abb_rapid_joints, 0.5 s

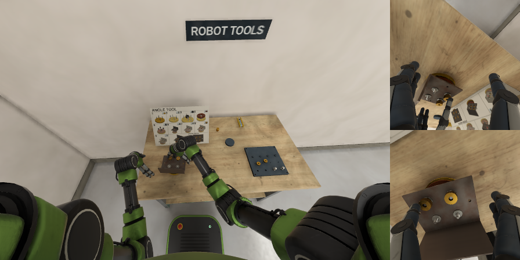R joints -33 15 87 28 -72 135, 495 111 84, 0 0 -100, -23 -97 0, 126, tips 0 -76 145, 12 74 146, -12 74 146. L joints 20 -13 119 5 -64 -165, 447 306 97, 13 -22 -97, 86 50 0, 126, tips 0 75 145, 12 -74 147, -12 -74 147. Torso joints 708. Base. Head 0 52. Camera 108 2 887, 62 0 -78, 0 -100 0
T_ROB_R: MoveAbsJ [-33.4,14.9,86.6,27.8,-72.2,134.8], vmax, fine, tool0;
T_ROB_R: g_MoveTo 126.1;
T_ROB_R: Set_thumb [0.0,-76.1,145.1];
T_ROB_R: Set_index [11.5,74.5,146.4];
T_ROB_R: Set_middle [-11.5,73.8,146.4];
T_ROB_L: MoveAbsJ [19.8,-13.0,119.0,5.1,-63.8,-164.6], vmax, fine, tool0;
T_ROB_L: g_MoveTo 126.1;
T_ROB_L: Set_thumb [0.0,75.2,145.4];
T_ROB_L: Set_index [11.5,-74.1,146.5];
T_ROB_L: Set_middle [-11.5,-74.1,146.5];
Set_torso [707.5];
Set_base [0.0,0.0,0.0];
Set_head [0.0,51.6];

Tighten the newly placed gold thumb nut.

T_ROB_R: MoveAbsJ [-30.7,13.6,88.2,28.8,-73.8,132.7], vmax, fine, tool0;
T_ROB_R: Set_thumb [0.0,-75.3,145.7];
T_ROB_R: Set_index [11.5,74.1,146.5];
T_ROB_R: Set_middle [-11.5,74.4,146.5];
